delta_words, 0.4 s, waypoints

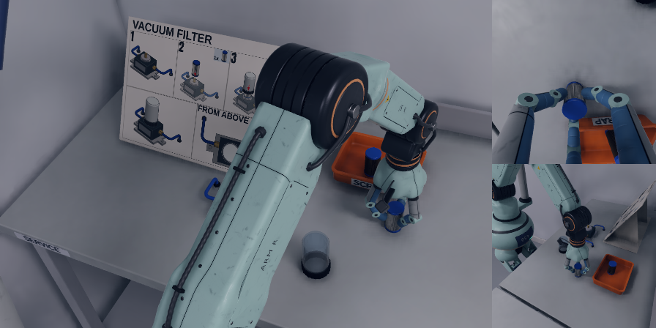R 209 876 713, 0 100 0, -48 0 88, 27, tips 0 -20 146, 18 11 146, -20 11 146. Base. Camera 917, -7 70 71, 100 10 0

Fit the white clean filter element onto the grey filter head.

R up 15 tipaway 0 close 15t500514494i482489490m519490490 B500500500
